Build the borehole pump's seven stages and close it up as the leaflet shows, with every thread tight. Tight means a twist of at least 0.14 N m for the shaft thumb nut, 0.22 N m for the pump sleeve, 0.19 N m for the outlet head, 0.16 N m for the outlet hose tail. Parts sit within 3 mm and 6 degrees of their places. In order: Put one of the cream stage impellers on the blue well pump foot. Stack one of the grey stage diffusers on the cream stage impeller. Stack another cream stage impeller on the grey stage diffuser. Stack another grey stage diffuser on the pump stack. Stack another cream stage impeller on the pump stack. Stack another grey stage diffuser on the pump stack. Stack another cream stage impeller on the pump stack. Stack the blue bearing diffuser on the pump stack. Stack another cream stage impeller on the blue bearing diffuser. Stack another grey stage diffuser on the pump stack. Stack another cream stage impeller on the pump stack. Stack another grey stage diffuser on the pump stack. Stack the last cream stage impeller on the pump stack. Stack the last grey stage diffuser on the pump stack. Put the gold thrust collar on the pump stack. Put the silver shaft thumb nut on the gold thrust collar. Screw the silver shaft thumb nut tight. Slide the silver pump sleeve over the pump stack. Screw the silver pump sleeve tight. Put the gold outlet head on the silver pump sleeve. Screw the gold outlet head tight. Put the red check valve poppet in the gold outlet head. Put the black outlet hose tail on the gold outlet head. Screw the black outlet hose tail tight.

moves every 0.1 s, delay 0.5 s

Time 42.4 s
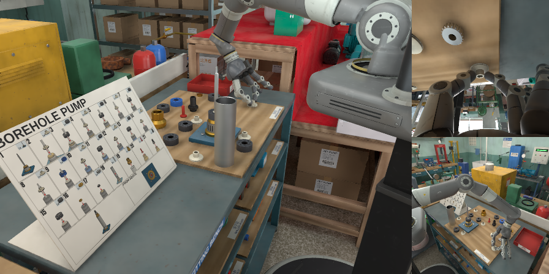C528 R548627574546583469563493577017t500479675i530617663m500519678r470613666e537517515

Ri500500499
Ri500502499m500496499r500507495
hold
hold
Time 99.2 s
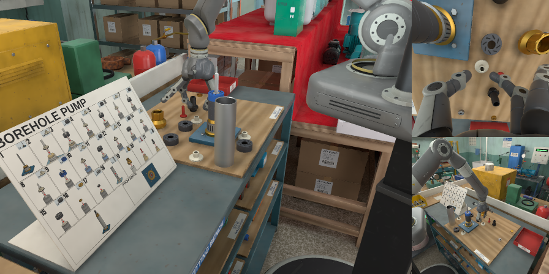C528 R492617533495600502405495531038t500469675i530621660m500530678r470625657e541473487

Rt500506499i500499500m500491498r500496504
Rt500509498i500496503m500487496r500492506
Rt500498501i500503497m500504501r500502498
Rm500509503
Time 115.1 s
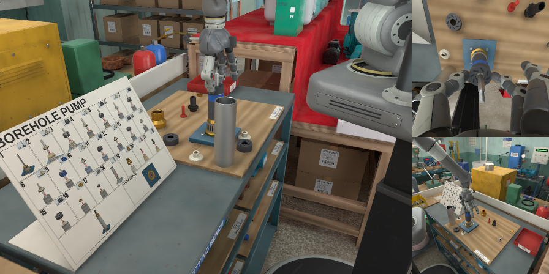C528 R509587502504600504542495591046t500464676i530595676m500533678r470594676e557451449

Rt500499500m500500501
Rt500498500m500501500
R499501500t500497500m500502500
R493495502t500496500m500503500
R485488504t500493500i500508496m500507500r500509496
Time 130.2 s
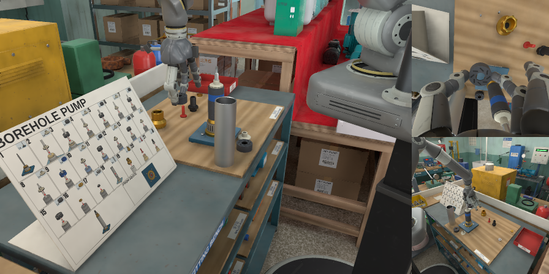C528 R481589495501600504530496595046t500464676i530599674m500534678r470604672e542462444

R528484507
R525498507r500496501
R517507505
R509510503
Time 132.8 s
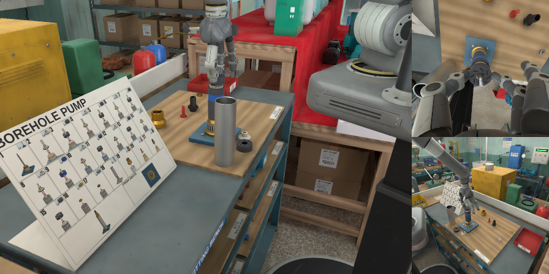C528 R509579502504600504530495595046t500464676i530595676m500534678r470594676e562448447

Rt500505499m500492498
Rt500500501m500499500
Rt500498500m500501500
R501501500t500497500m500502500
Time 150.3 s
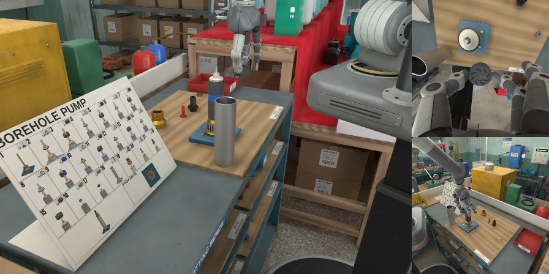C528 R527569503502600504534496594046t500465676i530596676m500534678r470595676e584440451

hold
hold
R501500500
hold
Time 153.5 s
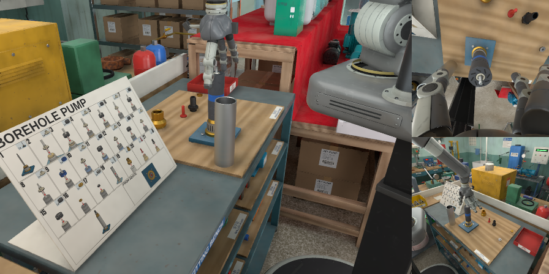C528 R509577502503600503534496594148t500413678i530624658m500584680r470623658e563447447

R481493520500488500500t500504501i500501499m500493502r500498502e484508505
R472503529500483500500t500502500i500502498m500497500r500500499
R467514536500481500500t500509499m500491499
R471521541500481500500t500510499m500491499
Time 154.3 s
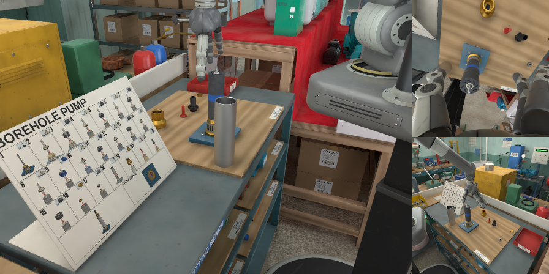C528 R499574512502600504514496599151t500411677i530621660m500585679r470623659e558450450

R498526552501474502500t500507500m500489500
R501526551500475502500t500507500m500488500
R503525551500477501500t500508500m500489500
R504525551501478501500t500508500m500488500
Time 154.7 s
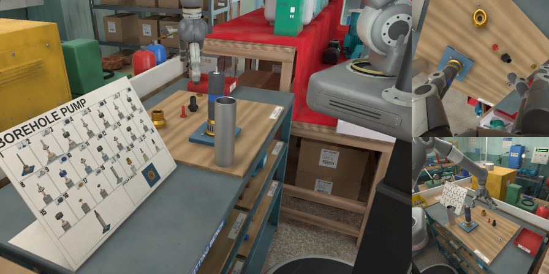C528 R490585532502600504484497599125t500424676i530621660m500571678r470620661e543462464

R505526550501478502500t500509500m500490499
R505526550501479502500t500509499m500488490
R506527551501479501500t500510500m500493494
R505527551500478501500t500510500m500491486
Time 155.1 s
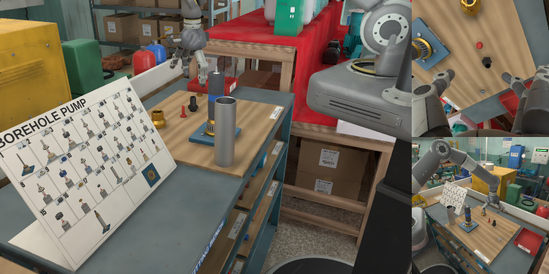C528 R489596555500600503448497585103t500431676i530621660m500557678r470620661e539474484

R505528551500477501500t500509499m500496492
R505528546501480501500t500511492m500490491
R503530536501485501500t500512487m500496496
R502527524501491501500t500513484m500497498
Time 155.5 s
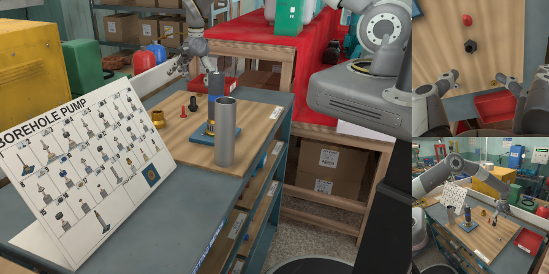C528 R491608578498600503423497563078t500441676i530621660m500542672r470620661e540488503

R501520512t500511488m500497499
R500511505t500508494
Rt500500504m500497499r500504497
R500501501t500493506m500499500r500504496
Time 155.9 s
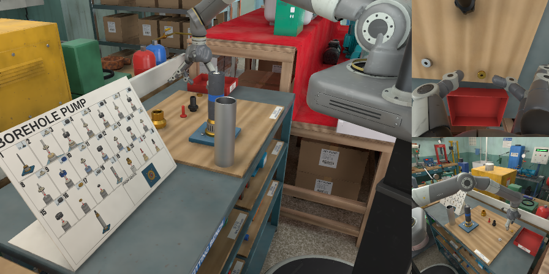C528 R493619596497600501408497538060t500451674i530621660m500535662r470620661e544511520

Rt500498499
Rt500502496r500502498
R500500500
Rt500503499
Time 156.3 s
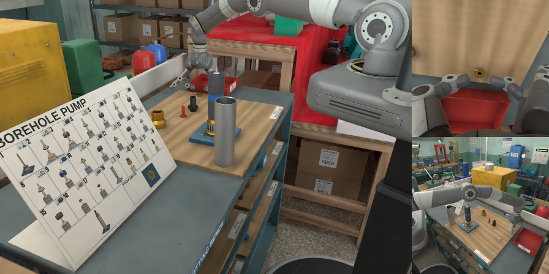C528 R493627603497600501405497531040t500467658i530621660m500530660r470620661e546525525

Rt500503500i500504496
hold
R500502500
R500505500i500505496
R500508500
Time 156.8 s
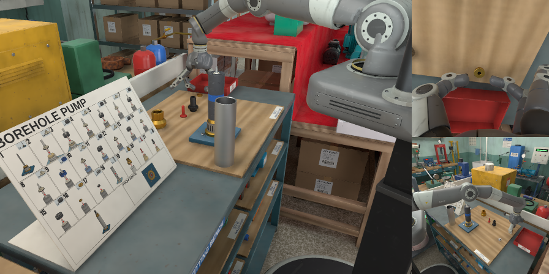C528 R493628603496600502405496531040t500466658i530621660m500529660r470625657e546525525

R500509500i500503497
R500509499
R500507500
R500504500
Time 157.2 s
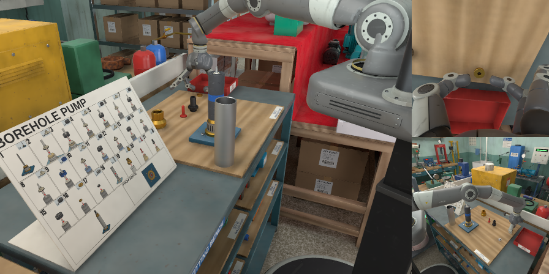C528 R493628603496600502405496531037t500468658i530621660m500529660r470625657e546526525

hold
R500500500t500505500m500495500
hold
R500500500500499500500m500495500
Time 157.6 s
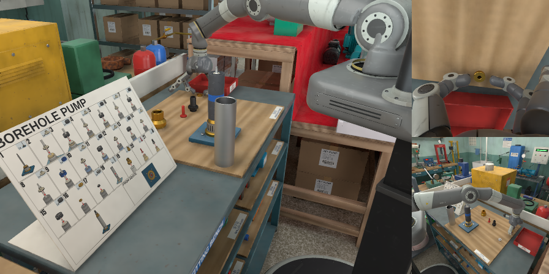C528 R493632603497600502405496531037t500468658i530625657m500529660r470625657e546529525

Rt500503500m500495500
Rt500503500m500495500
Rt500503500m500495500
Rt500504499m500495500
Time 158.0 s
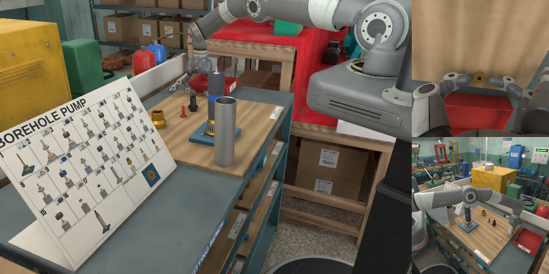C528 R493633603496600502405496531035t500469658i530625656m500528660r470625657e546529525

Rt500504499m500495500
Rt500500499i500499501m500499499
Rt500501499i500496504m500496498r500496503
Ri500493506m500496497r500493506
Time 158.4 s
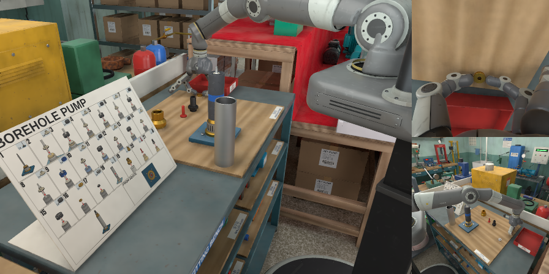C528 R493633603496600502405496530023t500474658i530625656m500521660r470625657e546530525

Rt500503499i500493506m500495498r500492506
Ri500492506r500492506
R500499500i500492506r500492506
R500495500i500493505r500493505
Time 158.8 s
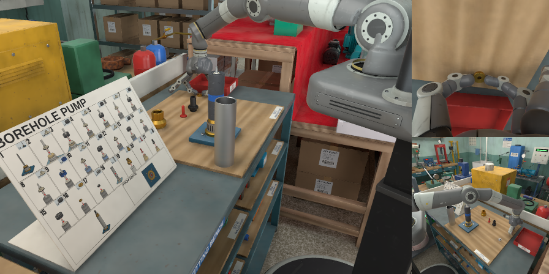C528 R493633603496600502405496530019t500476658i530625657m500518660r470624657e546529525

R500489499t500504499i500493505m500495498r500492505
R499483499i500493504m500494498r500492505
R491480492i500493504r500492505
R479479481t500504498i500494504r500492505
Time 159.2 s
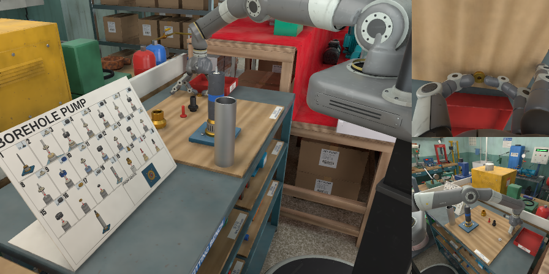C528 R493633603496600502405496530019t500476658i530616664m500518659r470615664e546529525

R469479471500499500500i500493504r500493504
R463480466500498499500
R464480463500498499500i500498501r500497501e480484475
R468480460i500498501e483476473
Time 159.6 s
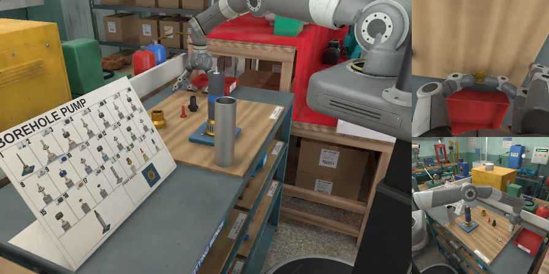C528 R492627603496600502405496530018t500476658i530606671m500517660r470605671e546525525

R477476456500499500500r500498501e487465472
R489473453500498500500e492455470
R499471452
R507471452499498500500
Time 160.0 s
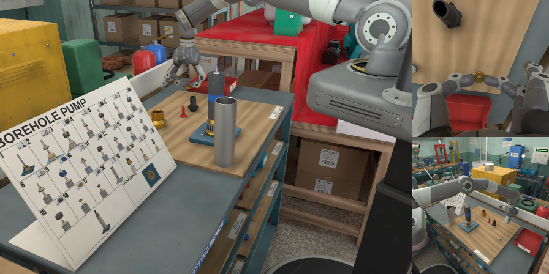C528 R480619592496600502404496529018t500476658i530600674m500517660r470598675e540517518

R514470454
R520471455499498499500
R523471456499498499500
R525472456499498499500
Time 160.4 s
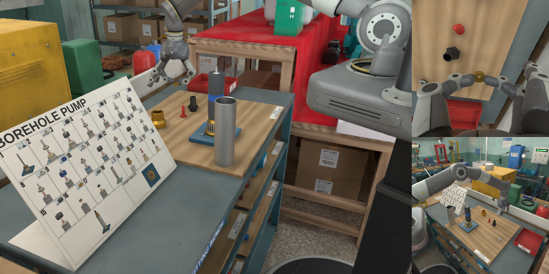C528 R470608570496600503404496526018t500476658i530598675m500517660r470596676e534501505

R527473457499498499500
R529474459
R529473460499499499500
R529473460499498499500
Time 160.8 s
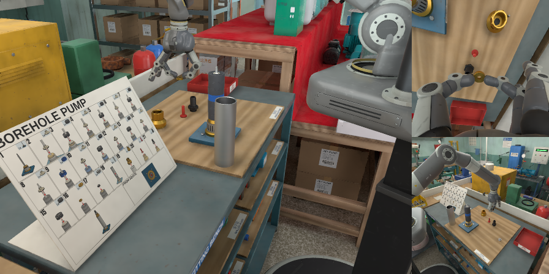C528 R476595549496600502403495523018t500476658i530598675m500517660r470595676e539478491

R529473460
R529474460499499498500
R527478463499498498500
R523484468
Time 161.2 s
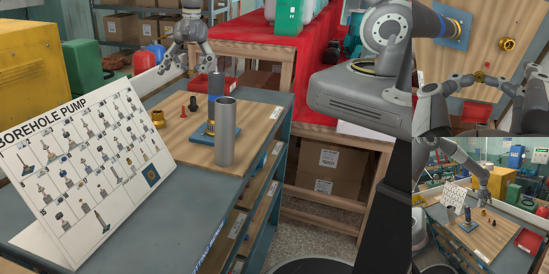C528 R488583530495600502402495521018t500476658i530598675m500517660r470595676e551460478

R516491477
R509499487
R504503495
R501502499500499499500
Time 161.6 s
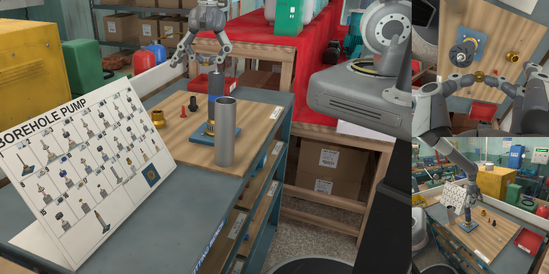C528 R501571512495600502402495519018t500476658i530598675m500517660r470595676e568447466

R500500500
hold
hold
hold
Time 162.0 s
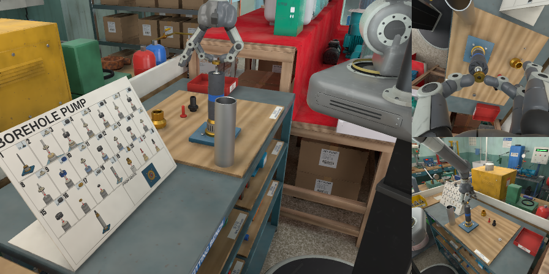C528 R508569503496600501402496518018t500476658i530598675m500517660r470595676e578442460

hold
hold
hold
hold
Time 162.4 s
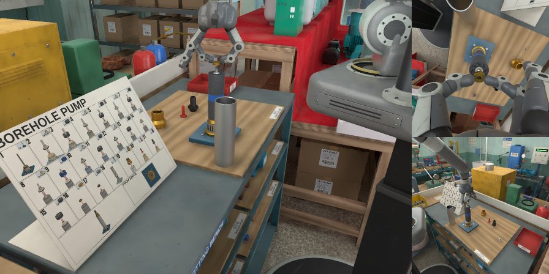C528 R508569503497600502402496517018t500476658i530598675m500517660r470595676e578442460

R500502500
R500504499i500499500m500493496r500499500
R499505500
R499505500
R500503500i500497501
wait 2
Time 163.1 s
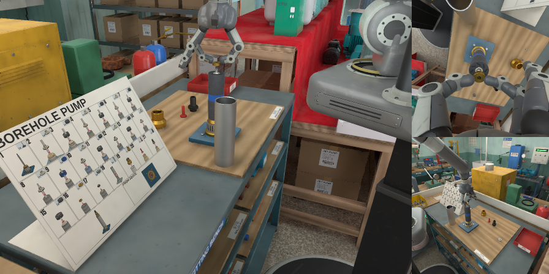C528 R508569503497600502402496517018t500476658i530598675m500517660r470595676e577442460

R500503500501500500500
R500505499501500499500
R499507499
R499508500
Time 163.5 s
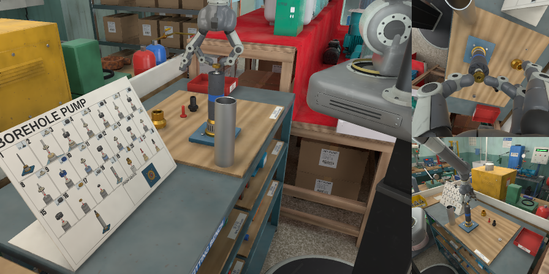C528 R507571503497600502402496517018t500476658i530595676m500517660r470594677e576443461

R500509500
R500508500
hold
hold
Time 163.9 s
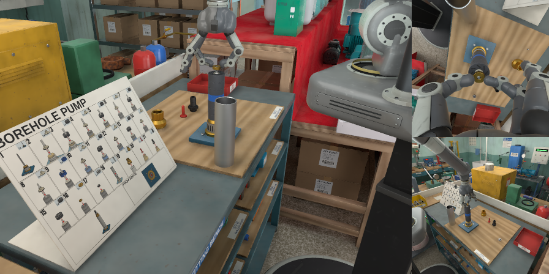C528 R508572503497600502402497517018t500476658i530594676m500517660r470594677e575443461

Rt500503499m500495498
Rt500501500m500498500
Rt500499500m500501500
R500500501t500498500m500502500
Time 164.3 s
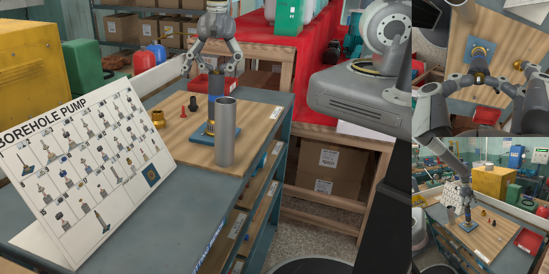C528 R507576503498600502402497517018t500476658i530594676m500517659r470594677e573444461

R501494506t500496500m500504500
R502487514t500495500m500505500
R506487528500498500500t500494500i500515492m500510500r500515492
R509494539500495500500t500496500i500520489r500517491e496503509
R510509545500491500500i500522486r500517490
R510523545500488500500i500515489r500516489
R511531545500488500500i500510492r500513490
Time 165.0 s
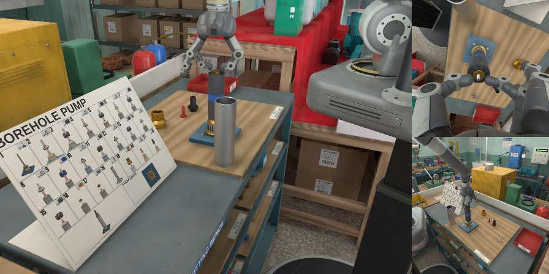C528 R507574504498600502402497517023t500473658i530594676m500520660r470594677e574444462

R511534544500488501500i500506495r500509493
R511534543500489501500i500504497r500505496
R511534543501489501500
R511535544501489501500
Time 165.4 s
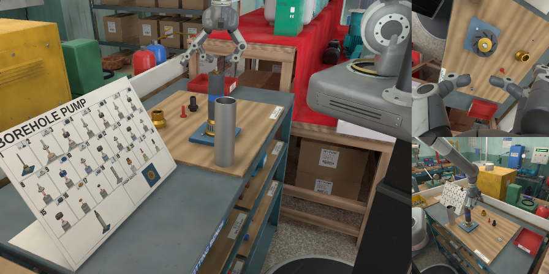C528 R511575522497600502400497507036t500469658i530616664m500528660r470612667e572445466

R511536544500488501500
R511535545500488501500r500501499
R510535545501489501500
R509535543501488501500
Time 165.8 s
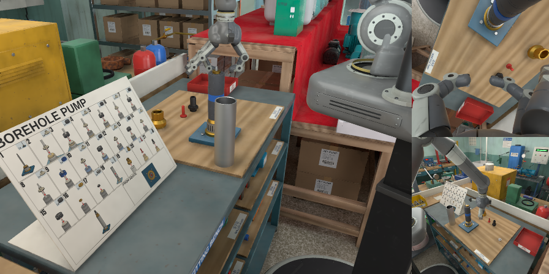C528 R516590541497600500401497488037t500468658i530624657m500529660r470624657e564453481

R509536542501488501500r500502498
R508535535501491501500
R506532525501494500500
R502524514501497500500
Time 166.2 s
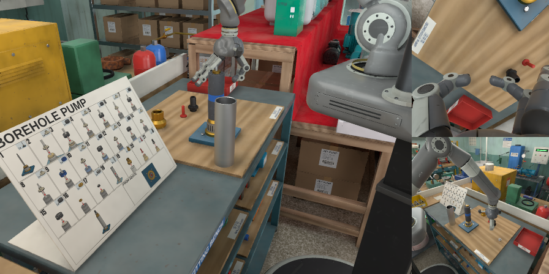C528 R521605561497600499405496470037t500468658i530625657m500529660r470623658e560465500

R501516505
R500507501
R500502499
R500500499
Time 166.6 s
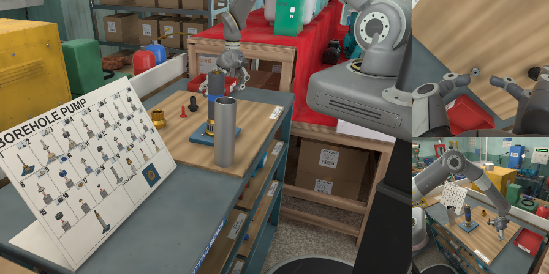C528 R525621577496600498410496456037t500468658i530625657m500529660r470623659e560481516

hold
hold
R500503501
R500507501
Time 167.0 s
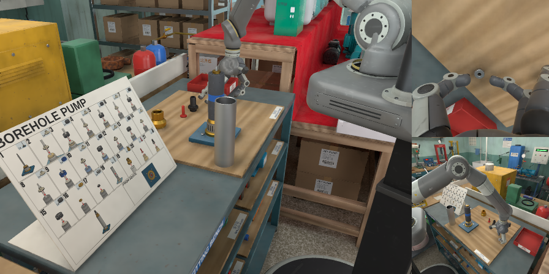C528 R525627580496600499411496454037t500468658i530625657m500529660r470623659e560488521

R500509501
R500509501e496507502
R500508500e496506501
R500506500e498504501
R500503501
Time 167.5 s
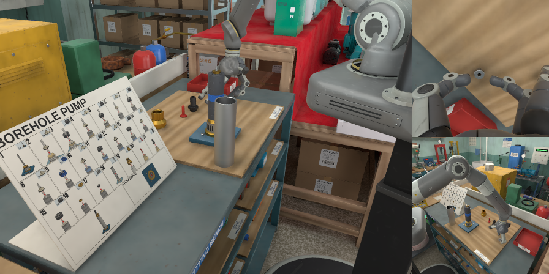C528 R525628580496600499411496454037t500468658i530625657m500529660r470623659e560488521

Rt500505500m500496500r500502498
hold
Rt500505500m500495500
Rt500503500m500495500
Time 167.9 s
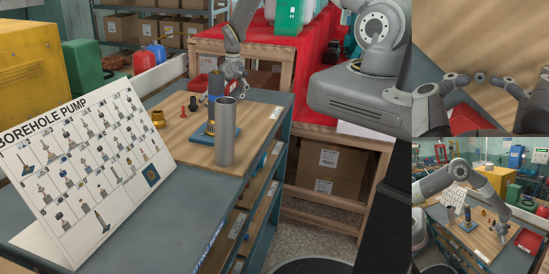C528 R525632580496600499411496454037t500468658i530624657m500529660r470623659e559491522

Rt500503500m500496500
Rt500503500m500496501
Rt500503500m500496501
Rt500499499m500495500
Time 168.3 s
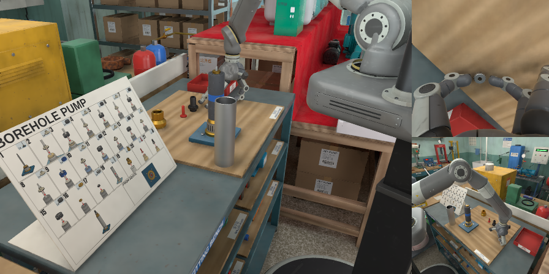C528 R525633580496600499411496454031t500471658i530625657m500526660r470622659e558491522

Rt500500499m500498499r500502498
Rt500502498i500496503m500496497r500499501
Rt500504498i500492507m500496497r500494505
Rt500505498i500493506m500495497r500491507
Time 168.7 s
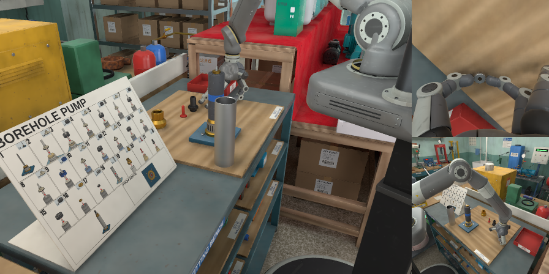C528 R525633580496600499411496454022t500475658i530625657m500520661r470622659e558491522

Rt500504499i500492506m500496499
hold
R500497499i500495504r500496502
R500492499i500494504r500497502
R500482499i500496503m500496498r500496502
R500471499t500504499i500498501m500494498r500494503
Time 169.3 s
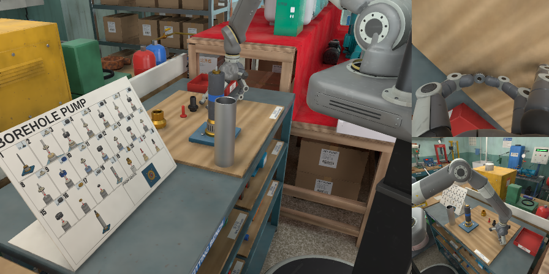C528 R525633580496600499411496454020t500475657i530620661m500519659r470618663e558491522

R499459495i500497502r500493504
R497451489i500496502r500492505
R495452479500499500500i500495503m500494497r500492504
R494457470499498500500
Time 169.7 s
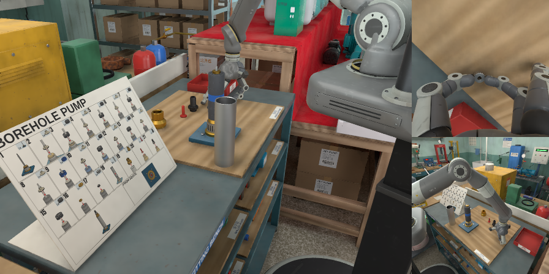C528 R525631580496600499411496454019t500476658i530611668m500518660r470610668e559490521

R491461463499497499500i500495503
R490464460i500496502r500497501
R490467458499498500500
R490467457499498500500
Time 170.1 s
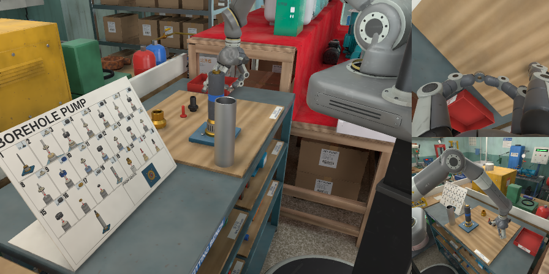C528 R525614578496600499411496454018t500477658i530607671m500518660r470603673e562478515

R491467457499498499500i500498501e507476464
R491467456499498499500
R490468455499497499500
R490469455499497499500
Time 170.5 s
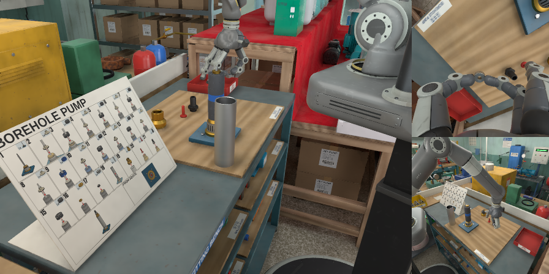C528 R521596563496600500413496451018t500477658i530601674m500518660r470596675e565463500

R489470454499498500500
R488472453499498500500
R489479453499498499500
R489487454499498499500
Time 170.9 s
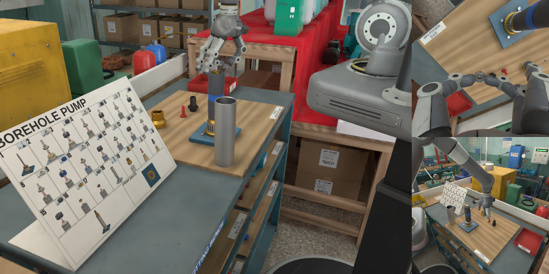C528 R517582543496600499414496449018t500477658i530599675m500518660r470595676e570452485

R490496459
R492504465500498500500
R494508477
R497510489
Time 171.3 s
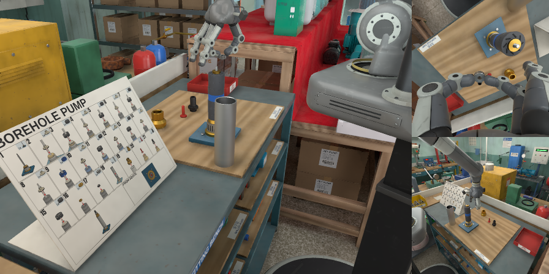C528 R513570526495600499416496446018t500477658i530599675m500518660r470595676e578444471

R499507496499500500500
hold
hold
hold
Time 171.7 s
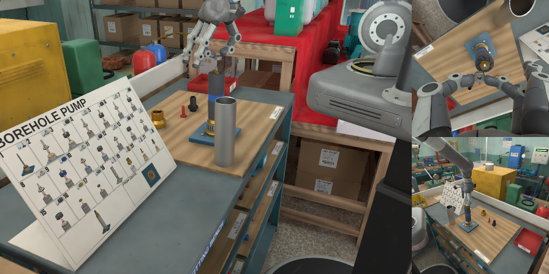C528 R508566505496600499418496443018t500477658i530599675m500518660r470595676e581442464

hold
hold
hold
hold
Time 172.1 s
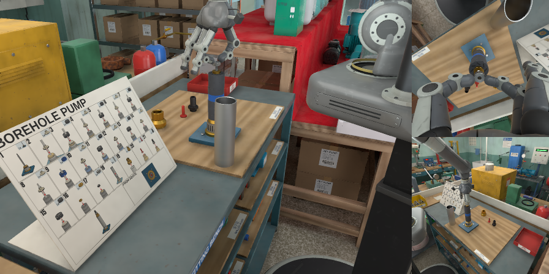C528 R507569502496600499418496443018t500477658i530599675m500518660r470595676e580442464

hold
hold
R501501500
R501502501
R500504501
R500504500
R500503500
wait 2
